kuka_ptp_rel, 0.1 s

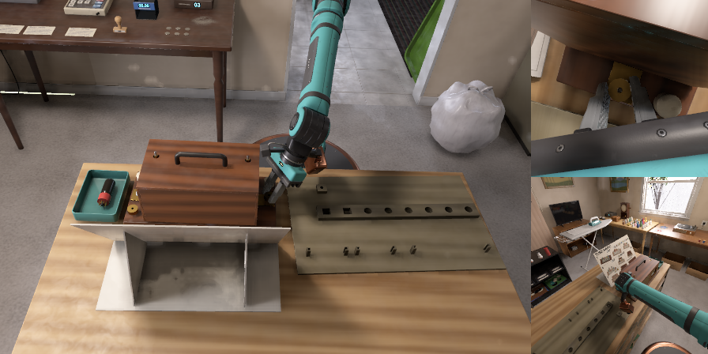R joints 16 -13 118 -24 59 -120, 535 -220 47, 17 -41 -89, -92 -40 1, 26. Camera 1328 -368 954, -68 11 -72, 11 99 5

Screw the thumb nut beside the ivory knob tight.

PTP_REL {A1 -0.36, A2 1.99, A3 -1.86, A4 -0.10, A5 5.16, A6 10.53}
GRIP(18.3)
